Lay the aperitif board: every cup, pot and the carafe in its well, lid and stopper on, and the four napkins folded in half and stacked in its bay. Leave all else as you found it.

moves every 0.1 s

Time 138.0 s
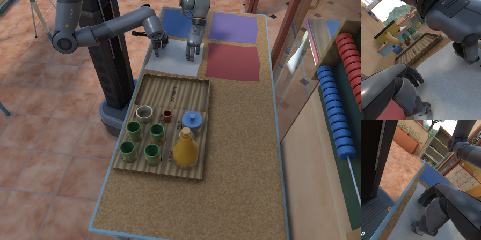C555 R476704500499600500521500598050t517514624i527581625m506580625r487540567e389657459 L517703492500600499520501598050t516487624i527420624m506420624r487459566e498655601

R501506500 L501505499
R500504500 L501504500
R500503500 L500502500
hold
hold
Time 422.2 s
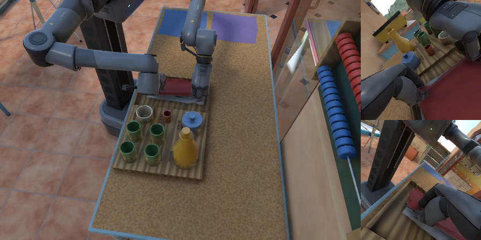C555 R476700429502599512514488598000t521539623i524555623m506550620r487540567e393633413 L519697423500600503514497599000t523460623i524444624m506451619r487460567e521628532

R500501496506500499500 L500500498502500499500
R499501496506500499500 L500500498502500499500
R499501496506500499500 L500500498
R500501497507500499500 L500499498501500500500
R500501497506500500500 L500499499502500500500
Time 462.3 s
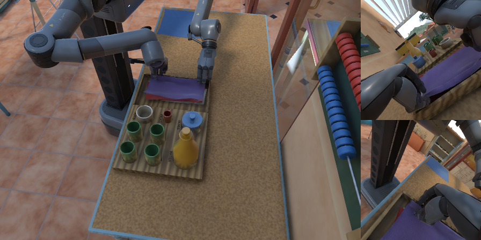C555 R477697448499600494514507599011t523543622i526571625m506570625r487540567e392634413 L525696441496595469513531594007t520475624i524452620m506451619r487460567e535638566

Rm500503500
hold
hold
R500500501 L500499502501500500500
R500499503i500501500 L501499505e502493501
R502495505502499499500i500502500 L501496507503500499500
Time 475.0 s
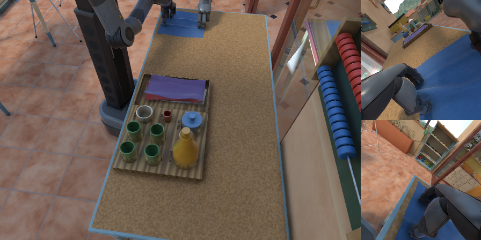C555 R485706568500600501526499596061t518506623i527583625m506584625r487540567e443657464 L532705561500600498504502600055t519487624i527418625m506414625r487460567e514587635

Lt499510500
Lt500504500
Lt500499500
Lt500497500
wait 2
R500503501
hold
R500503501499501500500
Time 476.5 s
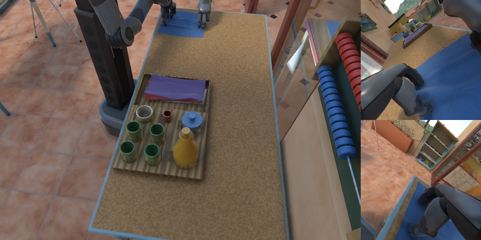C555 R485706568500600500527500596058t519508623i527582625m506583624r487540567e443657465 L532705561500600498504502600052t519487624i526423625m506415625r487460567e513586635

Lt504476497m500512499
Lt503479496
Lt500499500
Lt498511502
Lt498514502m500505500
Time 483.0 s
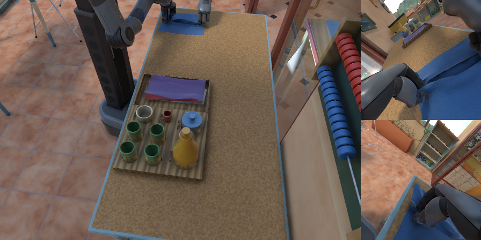C555 R485705568500600499527500596011t522531625i525559624m506559624r487540567e443657465 L532705561500600499504501600007t522464624i524442624m506440625r487460567e513586635

L501500502
R500502501 L500499501
hold
R500502501
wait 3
Lt500498500i500503500m500503500
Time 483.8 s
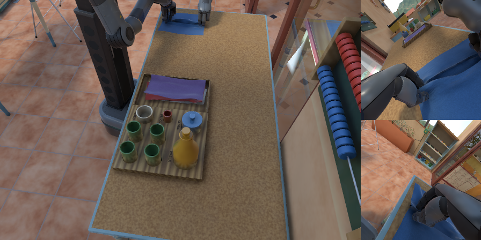C555 R485705568500600500527500596009t522533625i525559624m506559624r487540567e443657465 L532705562500600499504501600006t522465624i524442624m506442624r487460567e513586636

Lt501492499i499507498m500507497
Lt501492498
hold
Lm500503498
Lm500502498
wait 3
R500502501501500500500
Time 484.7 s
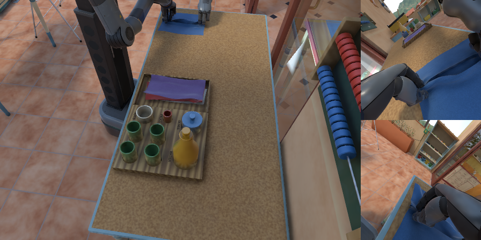C555 R485705568500600500527500596009t522533625i525559624m506559624r487540567e443657464 L532705562500600499504501600000t522461623i524445624m506451620r487460567e513586636

R500503501502500500500
hold
hold
hold
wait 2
Rt498487499i501507500m500509500
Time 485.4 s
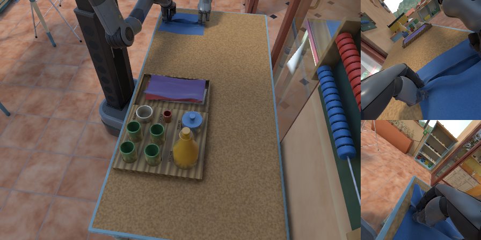C555 R485705568500600501527499596010t522533625i525559624m506559624r487540567e442657464 L532705562500600499504501600000t522461623i524445624m506451620r487460567e513586636

Rt498484499
R500503500i501508500m500509500
Ri501510500m500510500
Ri501510500
hold
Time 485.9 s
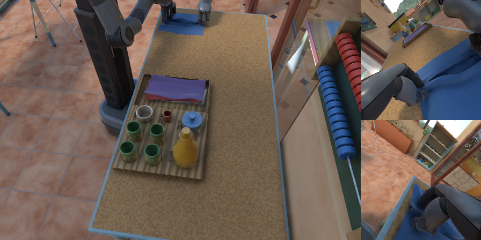C555 R485705569500600502527498596036t520522623i526575624m506575624r487540567e442657464 L532705562500600499504501600000t522461623i524446624m506451620r487460567e513586636

hold
Li500504498
hold
Li500505498
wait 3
Rt499493500i500505500m500506500
Rt497478500i501515500m500514501
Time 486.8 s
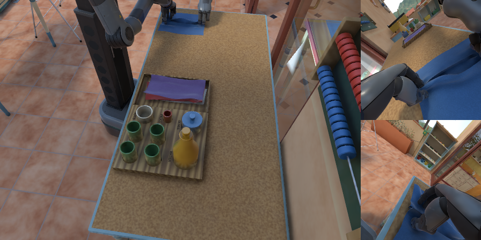C555 R485705569500600502527499596038t520522623i526576624m506576624r487540567e442657464 L532705562500600499504501600000t523461623i524445623m506451620r487460567e513586636

Rm500514500
Ri501510500m500511500
hold
hold
hold
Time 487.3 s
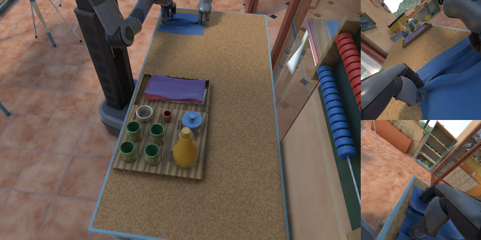C555 R485705569500600501527499596073t518503624i528592625m506593625r487540567e442657464 L532705562500600499504501600000t523461623i524445623m506451620r487460567e513586636

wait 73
L500498500
L500496500500500499500
L500494500501501498500
L500493500501501498500
L500490500500501497500
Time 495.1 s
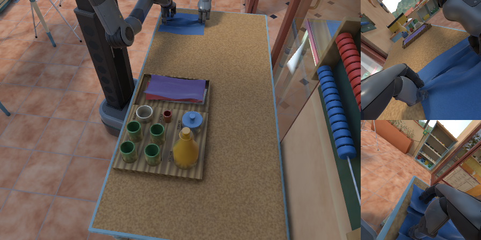C555 R485705569500600501527499596073t518503624i528592625m506593625r487540567e442657464 L532702562502600500505500600000t523461623i524445623m506451620r487460567e512584637

L500487500500502496500
L500487501500502496500
L499488500500502497500
L499491499500501498500
L501495500500501498500
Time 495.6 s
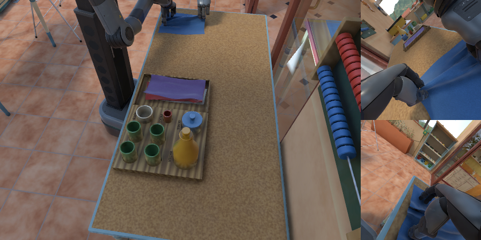C555 R485705569500600501527499596073t518503624i528592625m506593625r487540567e442657464 L532696562508600500508500600000t523461623i524445623m506451620r487460567e508581640

L500498500
hold
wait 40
Rt501508500
Rt504523500
Rt504524500
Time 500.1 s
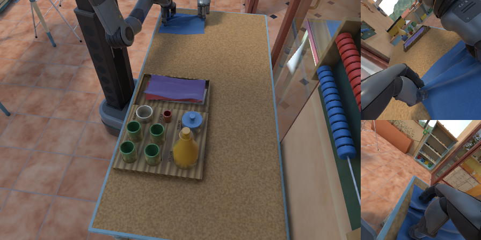C555 R485705568500600501527499596070t518506624i528592625m506593625r487540567e442657464 L532695562509600499509500600000t523461623i524446623m506451620r487460567e507580640

hold
hold
hold
hold
hold
hold
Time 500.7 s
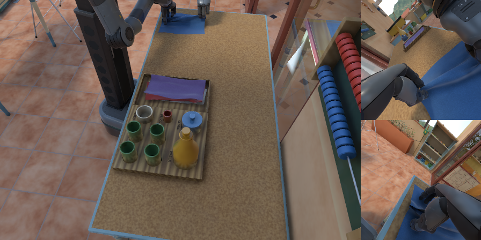C555 R485705568500600501527499596058t520518625i528592625m506593625r487540567e443657464 L532695562509600500509500600000t523461623i524446623m506451620r487460567e507580640

Rt501509499
hold
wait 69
R500502501500500500500
hold
hold
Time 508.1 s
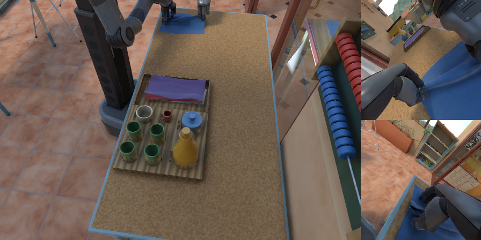C555 R485705568500600500527500596054t521522624i528592625m506593625r487540567e443657464 L532695562509600500509500600000t523461623i524446623m506451620r487460567e507580640

hold
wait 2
Rt500501500i499489500m500488500
Rt501510500
hold
Ri500497500
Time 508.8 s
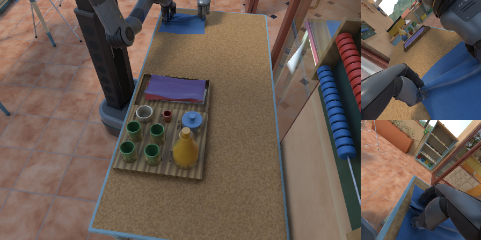C555 R485705568500600500527500596043t521523625i527583625m506583625r487540567e443657464 L532695562509600500509500600000t523461623i524446623m506451620r487460567e507580640

R500503501
hold
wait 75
R500503502
R500503503
R500503505
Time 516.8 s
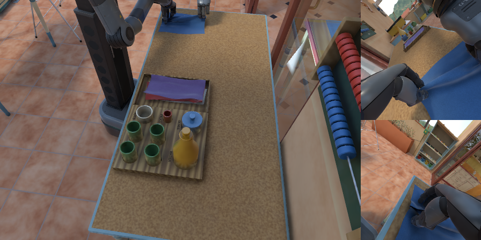C555 R485705568500600500527500596040t521525626i527581625m506581625r487540567e443657465 L532695562509600500509500600000t523461623i524446623m506451620r487460567e507580640

R501503507
R501502507
R500502507
R500502506
R500502504
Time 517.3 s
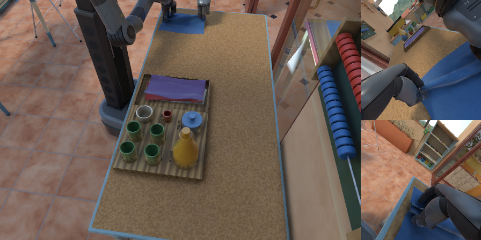C555 R486705571500600500527500596038t521527625i527581625m506581625r487540567e444657467 L532695562509600500509500600000t523461623i524446623m506451620r487460567e507580640

R500502502500500500500
R500503502498500501500
hold
hold
hold
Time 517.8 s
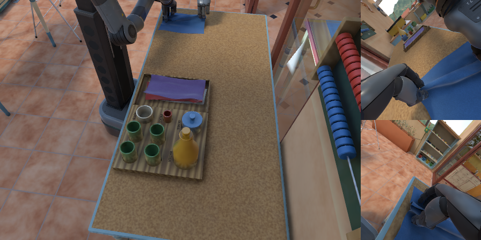C555 R486705572499600498527502596037t521527625i527581625m506581625r487540567e445657468 L532695562509600500509500600000t523461623i524446623m506451620r487460567e507580640

hold
hold
Ri500497500m500497500
Ri499489500m500489500
Ri499489500m500489500
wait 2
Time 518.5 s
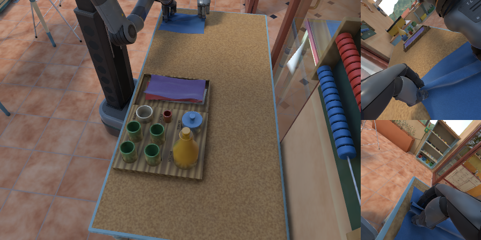C555 R486705572499600498527502596027t521527625i526570625m506570625r487540567e445657468 L532695562509600500509500600000t523461623i524446623m506451620r487460567e507580640

hold
hold
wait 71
R500501501503500499500
R499501500505500499500
Rt501505499
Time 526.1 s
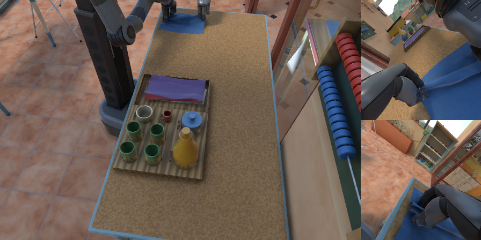C555 R486705572500600502527498596025t521528625i526569625m506570625r487540567e444657467 L532695562509600499509500600000t523461623i524446623m506451620r487460567e507580640

hold
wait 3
Ri500499500
Rt502511498i499493500m500491500
hold
Rt502509499i499492500m500492500
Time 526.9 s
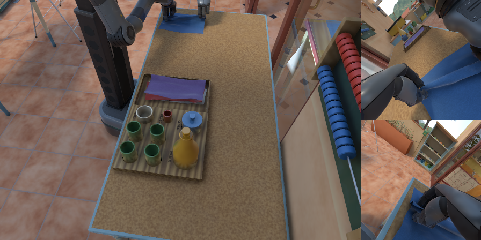C555 R486705572500600502527498596012t522535624i525564625m506563625r487540567e443657467 L532695562509600500509500600000t523461623i524446623m506451620r487460567e507580640

R500501501
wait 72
R500500500
hold
R500499499
R499499497
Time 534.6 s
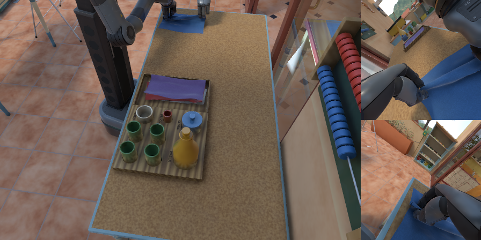C555 R486705572500600502527498596004t523539624i525559625m506560625r487540567e443657467 L532695562509600499509500600000t523461623i524446623m506451620r487460567e507580640

R500499497
hold
hold
hold
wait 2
Rt501504498i499493498m500493497
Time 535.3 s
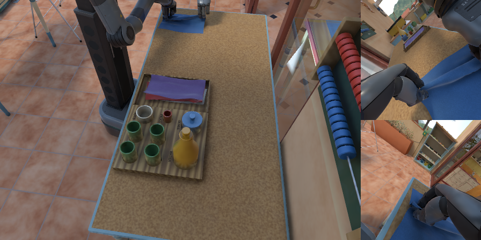C555 R486705571500600502527498596004t523539624i525559625m506560625r487540567e443657466 L532695562509600499509500600000t523461623i524446623m506451620r487460567e507580640

hold
Ri499493498m500493497
Ri499494498m500495497
Rm500496497
hold
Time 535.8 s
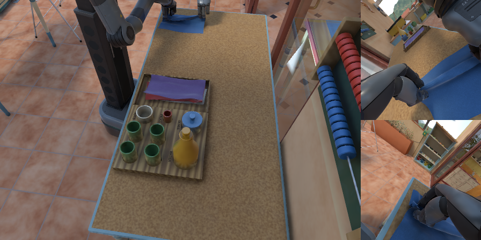C555 R486705571500600502527498596000t523539623i524555624m506551621r487540567e443657466 L532695562509600499509500600000t523461623i524446623m506451620r487460567e507580640

hold
hold
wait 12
R499498500
R499496500 L500499500
R500492499500499501500 L500497500
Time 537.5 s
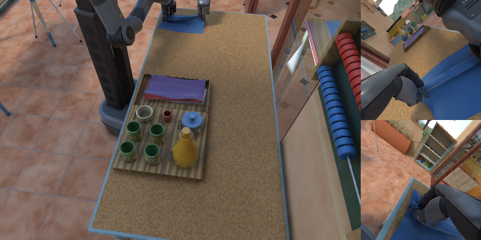C555 R485704571500600502527498596000t523539623i524555624m506551620r487540567e443657466 L532695562509600499509500600000t523461623i524446623m506451620r487460567e507580640

R500489499499499502500 L500495499
R501485498499499502500 L501492499
R502481498500498503500 L501488500500501499500
R502478497500497504500 L501486499500501498500
R503476496500497505500 L502484498500501497500
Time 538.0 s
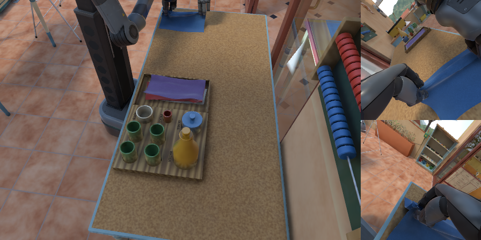C555 R486695570495600502524499597000t523539623i524555624m506551620r487540567e447655465 L532690562511599499509500600000t523461623i524446623m506451620r487460567e505577641

R505475493501497506500 L503482496499502497500
R506475491501496507500 L505480494499502496500
R508477488501496506500 L507480489500501496500
R510479485501497505500 L509481486500501496500
R510481483500498505500 L509483485499501496500
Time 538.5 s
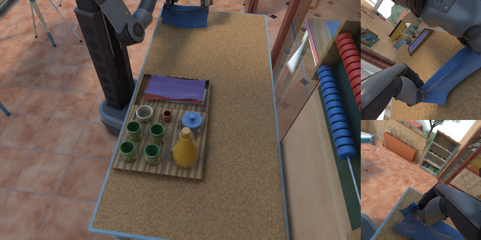C555 R489683565485599503518499598000t523539623i524555624m506550620r487540567e454651461 L535681559517599498512500599000t523461623i524446623m506451620r487460567e502573642

R511483481500498505500 L509486485499501497500
R511486480500498504500 L509488481500501498500
R510489478500498503500 L510489477500500498500
R509493475 L509492476
R508495474 L507495474499500499500
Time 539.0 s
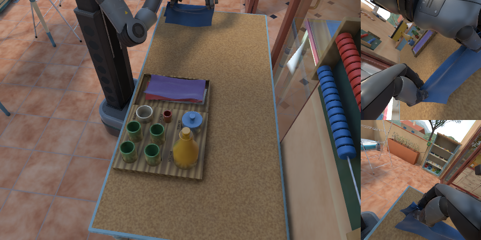C555 R494675553478598503514500599000t523539623i524555624m506550620r487540567e456647454 L541673547522598498513500599000t523461623i524446623m506451620r487460567e507576640

R507497473 L506496473
R507498473 L506497473e519509486
R507498474 L507497474
R507497474 L507497474
R506497474 L507498475
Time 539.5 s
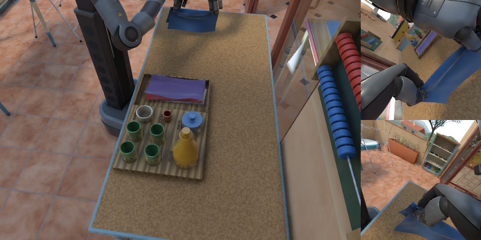C555 R498674540479598503514500599000t523539623i524555624m506550620r487540567e453644445 L544672534522598497513500599000t523461623i524446623m506451620r487460567e516581632

R506498476e492498489 L506498476
R505499480500500501500 L505497480
R504499485 L504498485
R503498490 L503499489
R502499493 L502499493
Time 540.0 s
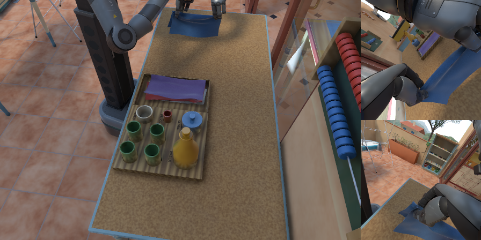C555 R500673528478597503514500599000t523539623i524555624m506550620r487540567e449643440 L547671522522598497513500599000t523461623i524446623m506451620r487460567e522585626

hold
hold
hold
hold
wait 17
R499500497 L499499497
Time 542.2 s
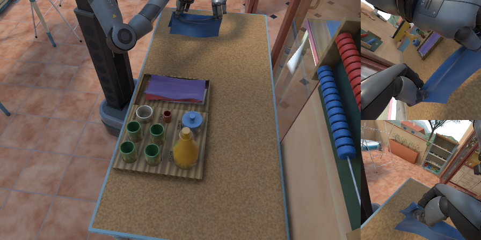C555 R501672527478597503514500599000t523539623i524555624m506550620r487540567e449643440 L547670522522597497513500599000t523461623i524446623m506451620r487460567e523585626

R498500492 L498499492
R497499486 L497499486
R496499481 L495498481
R494500475 L494497475
R493500470 L493496470500501500500
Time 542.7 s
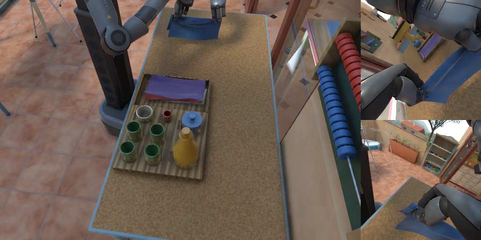C555 R499672519478598503514500599000t523539623i524555624m506550620r487540567e444641434 L545670513522597497513500599000t522461623i524446623m506451620r487460567e526589620

R493499467 L492496467
R493499466 L491496466
R492499466 L492496466500500499500
R492499466 L491496466e512507471
R492500466 L491496466e511506468
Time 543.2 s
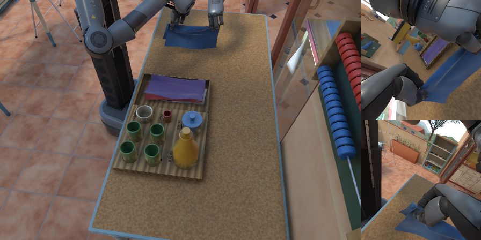C555 R494672501478598503514500599000t523539623i524555624m506550620r487540567e432636425 L540668495522597497514500599000t522461623i524446623m506451620r487460567e533595606

R492500466 L491497466e509508469
R492500465 L491498466e507510469
R491500465 L491498466e505510469
R491500466 L491498466
R491501466500501501500 L491499466
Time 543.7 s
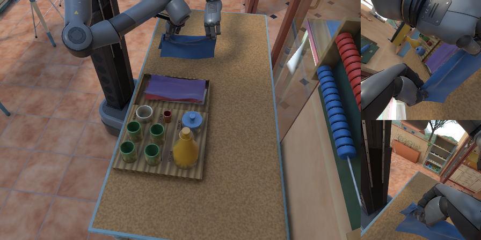C555 R489672482478598503513500599000t523539623i524555624m506550620r487540567e420628418 L535666476522597497514500599000t522461623i524446623m506451620r487460567e537599589

R491501466 L491499466
R491501466 L491499466
R491501466 L491499466
R491501465 L490499466
R491500466e485490497 L490498466
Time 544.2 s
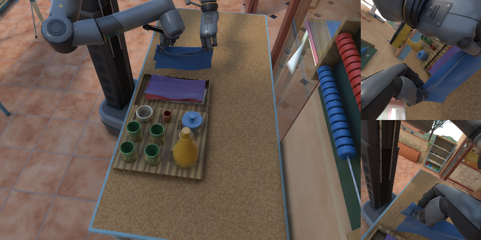C555 R485672465478597504514500599000t523539623i524555624m506550620r487540567e410620415 L531666459522597497514500599000t522461623i524446623m506451620r487460567e536603570

R491500466 L491498466
R491501466 L491499466e492499466
R492501465 L492499466
R492501465 L493500466
R493501465 L493500466
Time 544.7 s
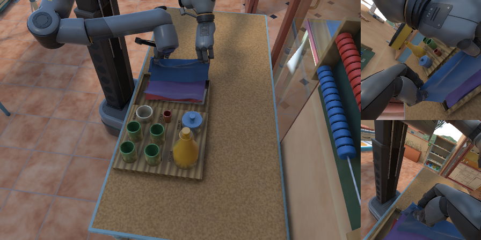C555 R480672444478597504514500599000t523539623i524555624m506550620r487540567e403615414 L525666438522597497514500599000t522461623i524446623m506451620r487460567e531603552

R493502466 L493500466
R494502466 L493500465
R494504466 L494502466
R494507468 L494504468e476497467
R495509473 L495507471e474495470
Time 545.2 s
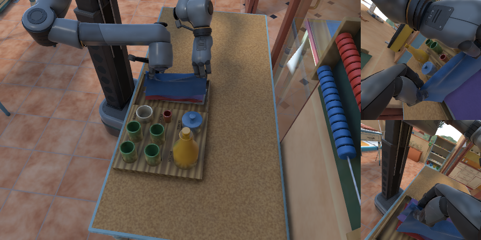C555 R476674427478597504514499599000t523539623i524555624m506550620r487540567e402612413 L522667422522598498514499599000t522461623i524446623m506451620r487460567e519603533

R496510478 L497508476e475494473
R497510483 L498508482e478494478
R499509487 L499506487e481497483
R500507491499500500500 L500503492e487499490
R499505495 L500501497
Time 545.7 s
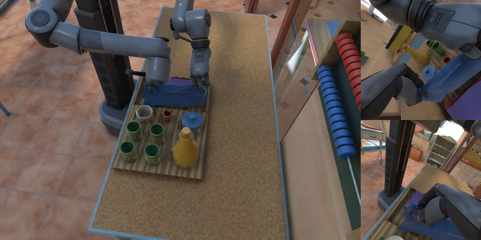C555 R475679416478597504514500599000t523539623i524555624m506550620r487540567e404614413 L520671411522598497514500599000t522461623i524446623m506451620r487460567e507601522

hold
L500500500
hold
R500500500
hold
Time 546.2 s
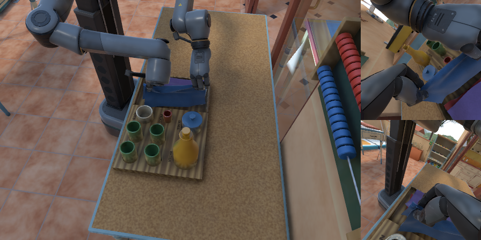C555 R475680416478597503514500599000t523539623i524555624m506550620r487540567e404614413 L520671410522597497514500599000t522461623i524446623m506451620r487460567e507601522

hold
hold
hold
hold
hold
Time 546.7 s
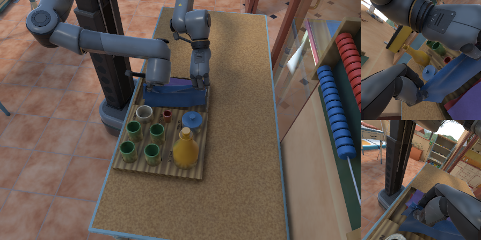C555 R475680416478597503514500599000t523539623i524555624m506550620r487540567e404614413 L520671410522597497514500599000t522461623i524446623m506451620r487460567e507601522

hold
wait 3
R500503501 L500502502
R501506503 L500505504
R502509507 L502509508
R502510510 L502511513
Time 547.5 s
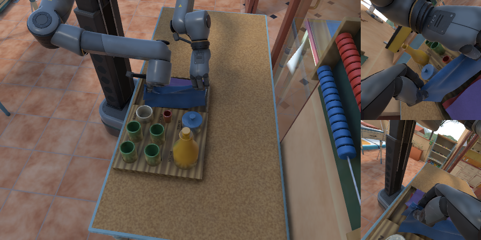C555 R475682417478597503514500599000t523539623i524555624m506550620r487540567e404615414 L520673412522597497514500599000t522461623i524446623m506451620r487460567e509602523

R502509515 L503510518
R502506518 L503507521
R502505518499499499500 L503507522500500501500
R502505516499500498500 L502509521500500502500
R501506515500500497500 L503510520501500503500
